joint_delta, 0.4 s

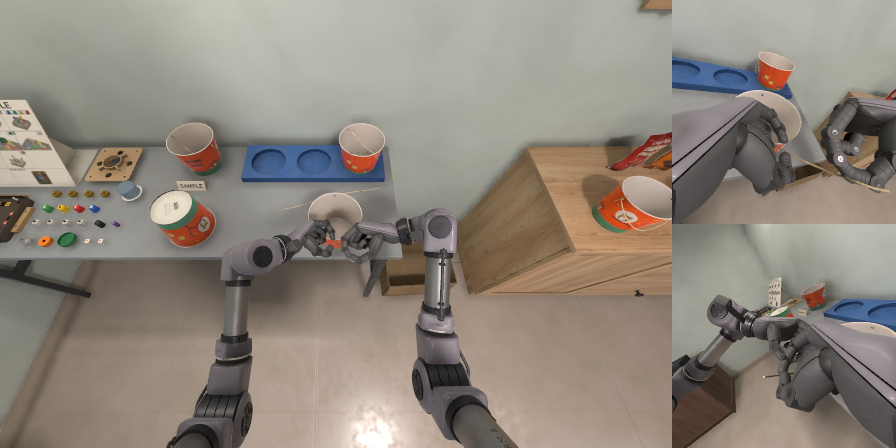R joints 19 -3 102 69 -105 9, 441 -28 1010, -61 62 -50, 71 70 1, 0, tips 15 41 109, 21 49 110, 5 45 64, -12 42 57, -28 39 52. L joints 9 -1 99 -138 72 -159, 495 7 971, -11 -79 -61, -99 2 15, 4, tips 16 -32 108, 22 -60 109, 5 -44 74, -11 -40 66, -27 -38 59. Torso joints 502. Base. Head 0 62. Camera 224 0 1596, 47 0 -88, 0 -100 0

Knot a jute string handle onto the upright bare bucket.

Rt501506497i500494497m500500500r500500500l500499501 L501496497497493465499t500501500i500500500m500500500r500500500l500500499 B500500500
